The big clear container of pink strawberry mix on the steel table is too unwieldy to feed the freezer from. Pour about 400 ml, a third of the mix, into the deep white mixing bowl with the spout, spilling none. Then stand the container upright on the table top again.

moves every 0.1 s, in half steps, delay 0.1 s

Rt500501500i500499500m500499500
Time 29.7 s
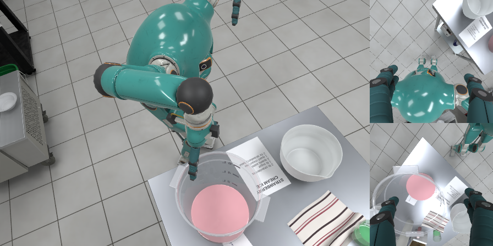C557 R486670337500600500537500593126t500425646i512574647m488574647e429639376 L521645451500600500463500407126t500575645i512426647m488426647e534623514

R499496502501498496500t500509500i500491500m500491500
R501490504501494490500t500512500i500488500m500488500
R503478505499488481500i500492500m500492500
R502466507500484471500t500505501i500497501m500497501
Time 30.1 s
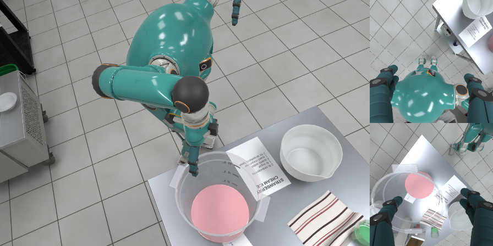C557 R486669337506600501534497594112t500435646i512564647m488564647e427639376 L521645451500600500463500407126t500575645i512426647m488426647e534623514

R502452507501478461500t500498500i500498500m500498500
R500438506501472452500t500500499
R498424508500466442500t500501499i500498499m500498499
R495412509499460431500t500508501i500496500m500496500
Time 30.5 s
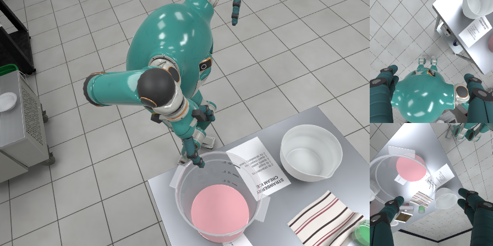C557 R488654339543590507509488599107t500437646i512561647m488561647e417647373 L521645451500600500463500407126t500575645i512426647m488426647e534623514

R491406508498456422500t500517502i500488501m500488501
R488406507496454420500t500503500i500498500m500498500
R485408508496454420500t500495499i500504499m500504499
R485412510496454420500
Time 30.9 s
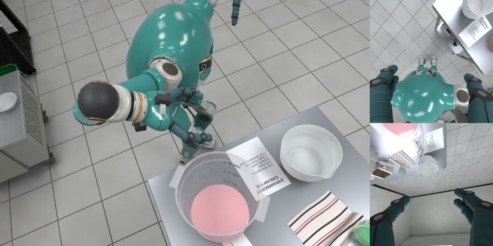C557 R486632342581551528469497595095t500444646i512556647m488556647e413660365 L521645451500600500463500407126t500575645i512426647m488426647e534623514

R480414511497452418500
R478418510499452418500
R476422510499454418500
R474426509499454416500
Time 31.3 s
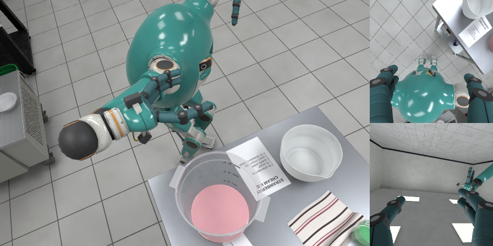C557 R482615344584505555446522581105t500439646i512561646m488561646e415667360 L521645451500600500463500407126t500575645i512426647m488426647e534623514

R474432509499454416500
R476436510501454417500
R476440510504456416500
R476446510506456414500
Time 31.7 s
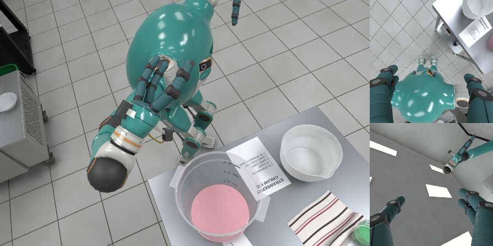C557 R475597347542457580449562560105t500438646i512561646m488561646e427669354 L521645451500600500463500407126t500575645i512426647m488426647e534623514

R476454510508454415500
R479460508512454416500
R482470505516454417500
R484480504520452418500
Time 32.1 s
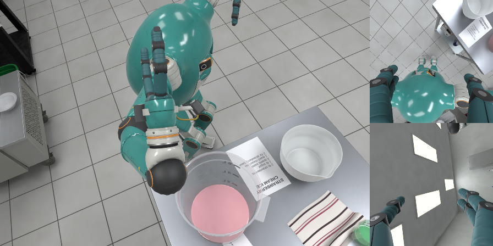C557 R470588349488442581473580554105t500438646i512561646m488561646e439667351 L521645451500600500463500407126t500575645i512426647m488426647e534623514

R490496499525452422500
R493510494529452423500
R497522489533450424500e603502511
R500534485536448427500e606514516
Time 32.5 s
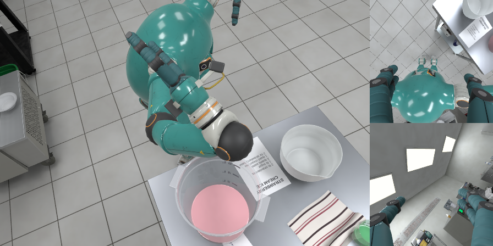C557 R465589347424457549502574568105t500438646i512561646m488561646e465665352 L521645451500600500463500407126t500575645i512426647m488426647e533623514

R501546482540448433500e605524520
R497554480542448433500e610518530
R498562479544448434500e608516544
R498568479544446436500e603508555
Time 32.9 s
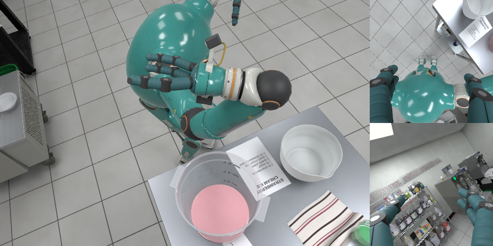C557 R465599343401489509502549587105t500438646i512561646m488561646e483668357 L521645451500600500463500407126t500575645i512426647m488426647e533623514

R495572480543444438500e599498566
R494576477545444438500e591484581
R494584477546442441500e580470590
R496588478544440442500e562454593
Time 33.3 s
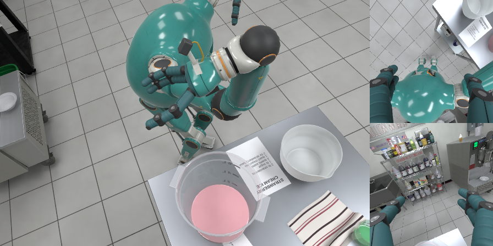C557 R464617337412538472478520596105t500438646i512561646m488561646e505667371 L521645451500600500463500407126t500575645i512426647m488426647e533623514

R496590478544442442500e539430601
R498596479544440442500e515410604
R501596482540440443500e488412578
R501592484535442446500e467426534
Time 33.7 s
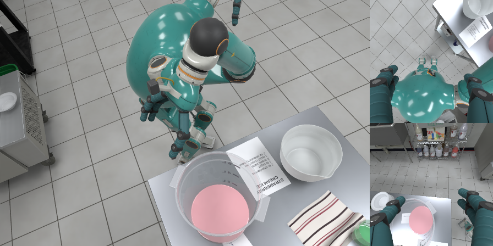C557 R465639332455580461442507581105t500438646i512561646m488561646e514653393 L521645451500600500463500407126t500575645i512426647m488426647e533624514

R501588484531448451500e458444507
R499580483526454455500e453452490
R500568485520460460500
R501558490516466465500
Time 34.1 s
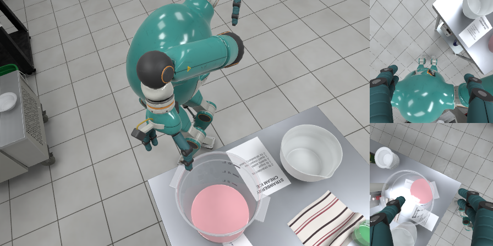C557 R466658329500596472419517556105t500438646i512561646m488561646e506640397 L521645451500600500463500407126t500575645i512426647m488426647e533623514

R502546492515472471500
R506536493509476476500
R506526495505482483500
R506516495504488487500
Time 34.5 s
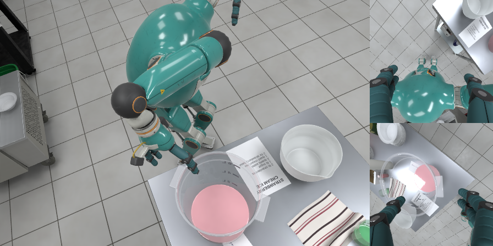C557 R468668327525595484413529540105t500438646i512561646m488561646e497634393 L521645451500600500463500407126t500575645i512426647m488426647e533623514

R503506497502494492500
R501502498
R500500500500500500500
hold
R500500500t500501500i500499500m500499500
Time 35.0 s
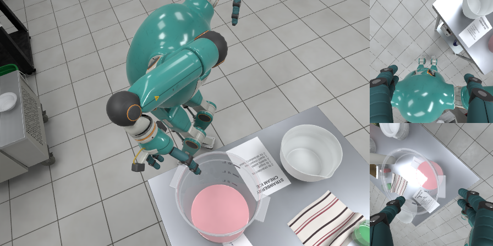C557 R468669327530594487413533537105t500438646i512561646m488561646e494633391 L521645451500600500463500407126t500575645i512426647m488426647e533623514

R498506499t500510500i500490500m500490500
R496518501t500513500i500487500m500487500
R495534503t500510499i500487500m500487500
R495552503t500506499i500487500m500487500
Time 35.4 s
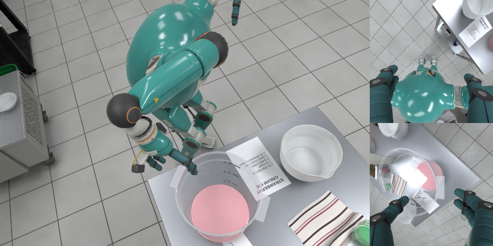C557 R468672327530594487413533537086t500448646i512551646m488551646e495634391 L521645451500600500463500407126t500575645i512426647m488426647e533623514

R498564501t500503500i500494500m500494500
R502570499t500504500i500495500m500495500
R507570498t500507500i500496500m500496500
R509568496t500498500i500498500m500498500
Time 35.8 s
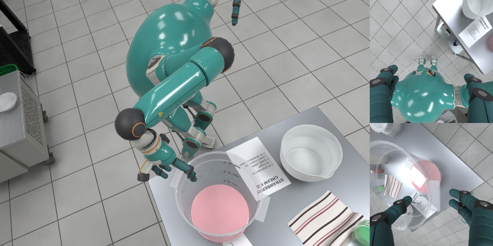C557 R468688327530594487413533537071t500454645i512542646m488542646e500639389 L521645451500600500463500407126t500575645i512426647m488426647e533623514

R510560495t500504500i500493500m500493500
R510552495t500504500i500499500m500499500
R509544496t500509500i500495500m500495500
R507534498t500517498i500489499m500489499
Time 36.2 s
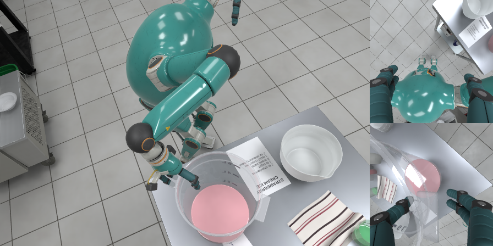C557 R470700326530594487413533537062t500459645i512538646m488538646e503644388 L521645451500600500463500407126t500575645i512426647m488426647e533623514

R504524499t500501500i500501500m500501500
R502516499
R502508499
hold
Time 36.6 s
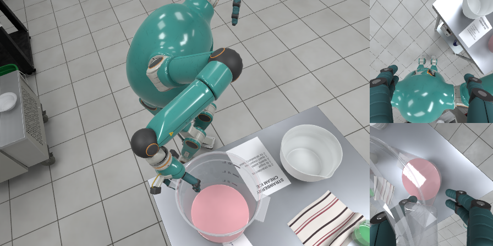C557 R471704325530594487413533537060t500461645i512538646m488538646e504645387 L521645451500600500463500407126t500575645i512426647m488426647e533623514

hold
R500500500
Rt500501500i500499500m500499500
Rt500505500i500495500m500495500
hold
Rt500505500i500495500m500495500
Rt500505500i500495500m500495500
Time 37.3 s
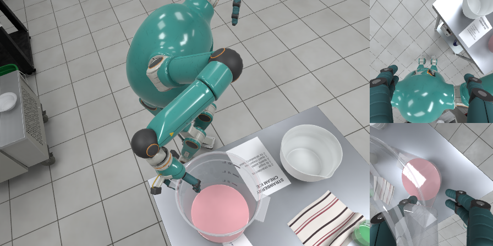C557 R471704325530594487413533537052t500465645i512534646m488534646e504645387 L521645451500600500463500407126t500575645i512426647m488426647e533623514

Rt500505500i500495500m500495500
Rt500505500i500495500m500495500
Rt500505500i500495500m500495500
Rt500505500i500495500m500495500
Rt500505500i500495500m500495500
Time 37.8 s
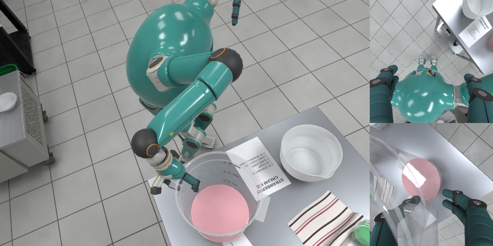C557 R471704325530594487413533537042t500470646i512529647m488529647e504645387 L521645451500600500463500407126t500575645i512426647m488426647e533623514

Rt500505500i500495500m500495500
Rt500505500i500495500m500495500
Rt500505500i500495500m500495500
Rt500505500i500495500m500495500
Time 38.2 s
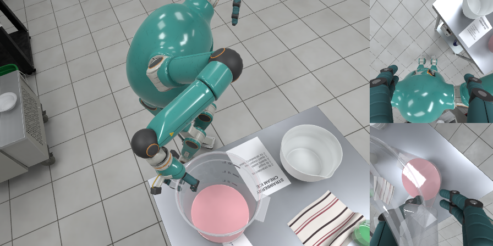C557 R471704325530594487413533537030t500476645i512523646m488523646e504645387 L521645451500600500463500407126t500575645i512426647m488426647e533623514

Rt500505500i500495500m500495500
Rt500505500i500495500m500495500
Rt500505500i500495500m500495500
Rt500505500i500495500m500495500
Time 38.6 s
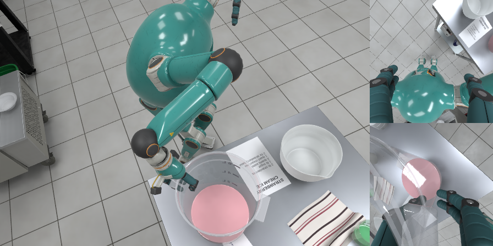C557 R471704325530594487413533537017t500483645i512517647m488517647e504645387 L521645451500600500463500407126t500575645i512426647m488426647e533623514

Rt500505500i500495500m500495500
Rt500505500i500495500m500495500
Rt500505500i500495500m500495500
Rt500505500i500495500m500495500
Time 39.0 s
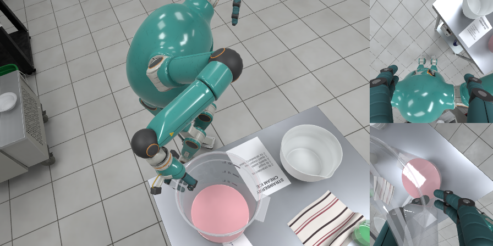C557 R471704325530594487413533537005t500489645i512511647m488511647e504645387 L521645451500600500463500407126t500575645i512426647m488426647e533623514

Rt500505500i500495500m500495500
Rt500501500i500500499m500495500
Rt500505498i500495498m500496498
Rt500513493i500489495m500490495
Rt500520488i500483492m500485491
Rt500520488i500483492m500484492
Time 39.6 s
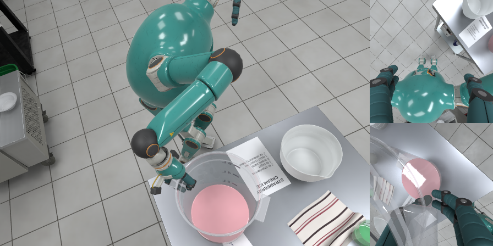C557 R471704325530595487413533537000t500494645i512508646m488507646e504645387 L521645451500600500463500407126t500575645i512426647m488426647e533623514

R502496499500500500500t500520488i500483492m500484492
R507492498501500502500
R514486494501500502500
R522480490501500504500
R527474487504500509500
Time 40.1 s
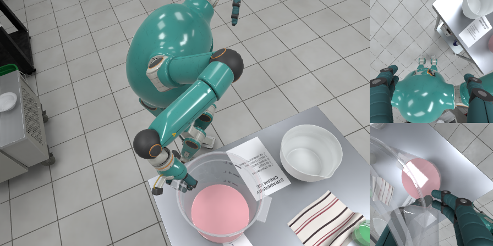C557 R473703325528595488413530538000t500494645i512508646m488507646e506646388 L521645451500600500463500407126t500575645i512426647m488426647e533623514

R532468484505500512500
R539464482506498514500
R541462481508498517500
R546462478508498521500
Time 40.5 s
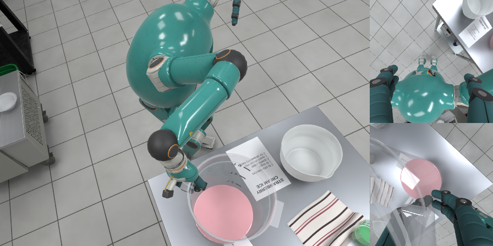C557 R480697321516598493409518538000t500494645i512508646m488507646e508649388 L521645451500600500463500407126t500575645i512426647m488426647e533623514

R551458475512498524500e496504493
R556456471511494526500e484496483
R560458467511490528500e473494471
R551458475509484526500e468496468
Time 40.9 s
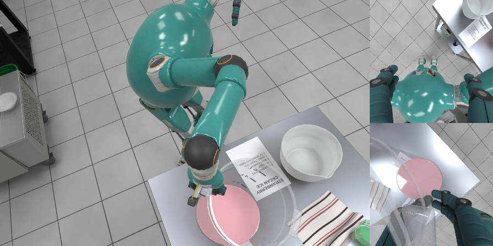C557 R491689315495600503407494536000t500494645i512508646m488507646e506651383 L521645451500600500463500407126t500575645i512426647m488426647e533623514

R539452488506478523500e471496471
R527448502505474520500e477492487
R521448514502472515500e489484501
R517448520500470513500e494482507
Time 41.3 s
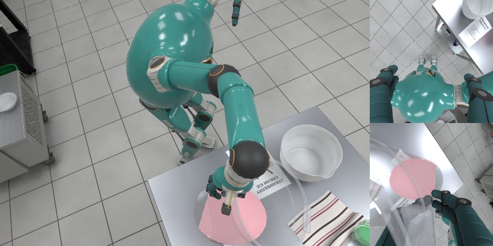C557 R498681313474596506406473519000t500494645i512508646m488507646e502651379 L521645450500600500463500407126t500575645i512426647m488426647e533623514

R516450523500468515500e509488519
R516456523500468515500e513488520
R518460524500470513500e511486526
R522468523499468512500
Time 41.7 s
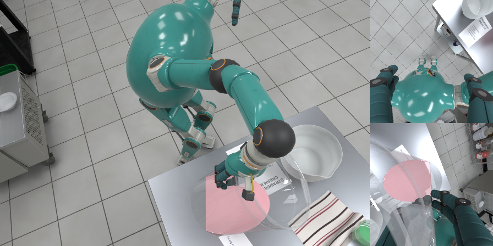C557 R502673317461592499408461497000t500493645i512507646m488507646e505649384 L521645450500600500463500407126t500575645i512426647m488426647e533623514

R529472523497468512500
R538480521496468513500i500486493
R542486521496468513500
R547490518496468515500
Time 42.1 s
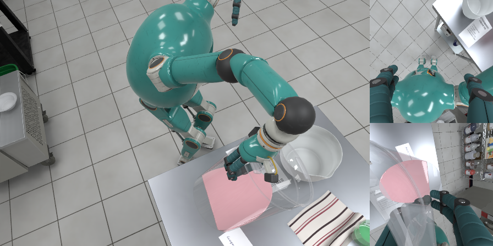C557 R508669321453587486416451476000t500492646i512505646m488505646e512650394 L521645451500600500463500407126t500575645i512426647m488426647e533623514

R553490518493470517500t500522487i500488494m500487493
R558490517491472518500
R560492515488474519500
R558492515488478521500
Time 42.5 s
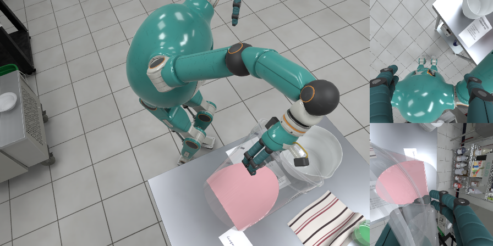C557 R520669324446579470431438462000t500491646i512504645m488504645e519655402 L521645451500600500463500407126t500575645i512426647m488426647e533623514

R552488515488482521500
R544488515486484519500i500491496m500489495
R537486515487488517500
R533486516487492515500
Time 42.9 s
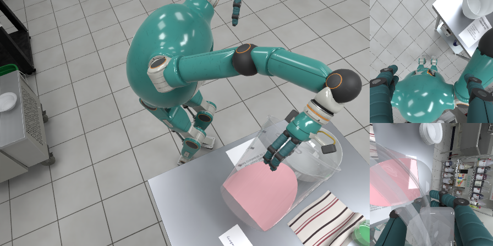C557 R531668326440566455447425460000t500491646i512504645m488504645e523660406 L521645450500600500463500407126t500575645i512426647m488426647e533623514

R527484516488494513500
R523486515490494514500t500525486m500491495
R519486514490496512500
R515486513491498510500
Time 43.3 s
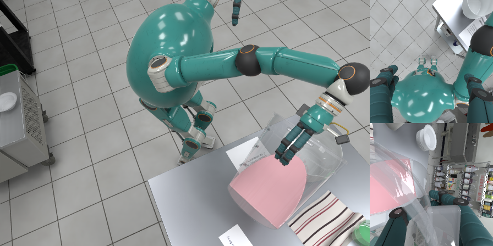C557 R537666328437557448456418463000t500490646i512503645m488503645e525663407 L521645450500600500463500407126t500575645i512426647m488426647e533623514

R513486514491498508500
R511488512494498507500
R507488510494498507500
R502488507
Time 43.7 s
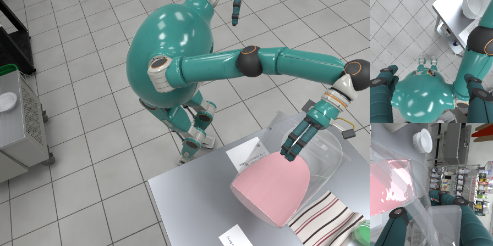C557 R540665331435551443462414467000t500490646i512503645m488503645e526665409 L521645451500600500463500407126t500575645i512426647m488426647e533623514

R502490507494500505500
R501490504496500505500t500526485i500493496m500492496
R501492504
R499492504497500503500
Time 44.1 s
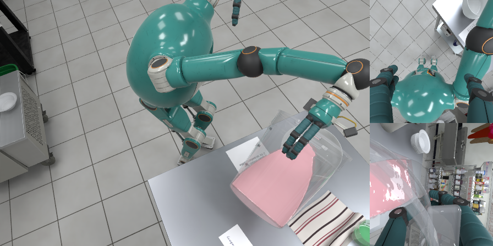C557 R541665331434548442464412468000t500490646i512503645m488503645e526666409 L521645450500600500463500407126t500575645i512426647m488426647e533623514

hold
hold
hold
Ri500494497m500493496
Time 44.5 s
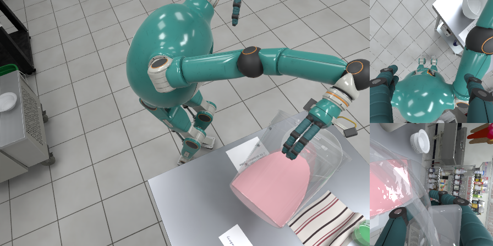C557 R540665331434547442465412469000t500490646i512503645m488503645e526666409 L521645450500600500463500407126t500575645i512426647m488426647e533623514

hold
hold
hold
hold
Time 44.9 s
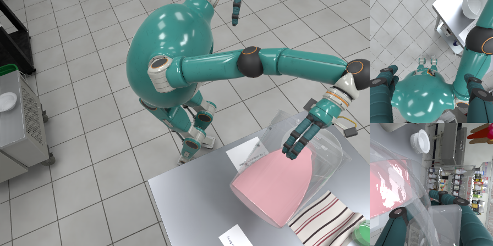C557 R541665331434547442464412469000t500490646i512503645m488503645e526666409 L521645450500600500463500407126t500575645i512426647m488426647e533623514

Rt500527484m500493497
hold
hold
hold
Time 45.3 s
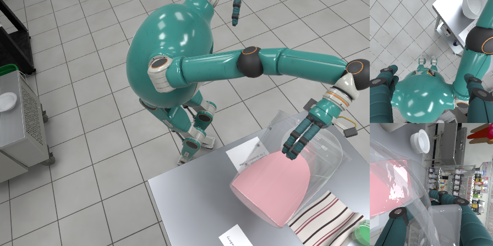C557 R540665331434547442464412469000t500490646i512503645m488503645e526666409 L521645450500600500463500407126t500575645i512426647m488426647e533623514

hold
Ri500495498
hold
hold
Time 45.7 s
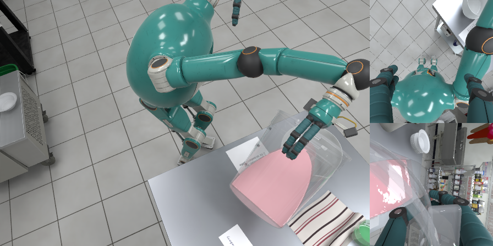C557 R541665331434547442464412469000t500490646i512503645m488503645e526666409 L521645450500600500463500407126t500575645i512426647m488426647e533623514

hold
hold
hold
hold
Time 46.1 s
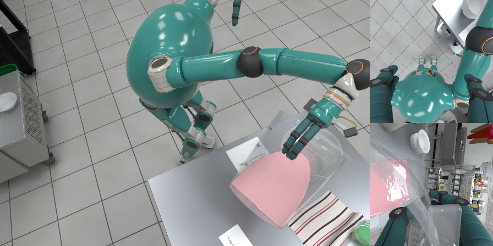C557 R541665331434547442464412469000t500490646i512503645m488503645e526666409 L521645450500600500463500407126t500575645i512426647m488426647e533623514

Rt500528483
hold
hold
Ri500495498m500494498
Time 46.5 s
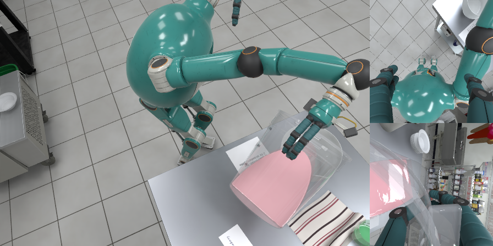C557 R541665331434547442464412469000t500490646i512503645m488503645e526666409 L521645450500600500463500407126t500575645i512426647m488426647e533623514

hold
hold
hold
Rt500528482m500494497
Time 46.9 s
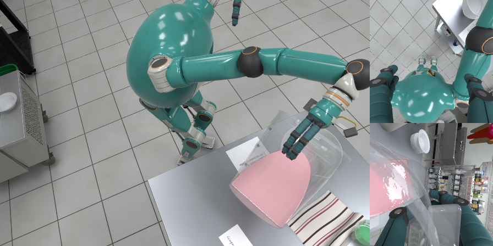C557 R541665331434547442464412469000t500490646i512503645m488503645e526666409 L521645450500600500463500407126t500575645i512426647m488426647e533623514

hold
hold
hold
hold
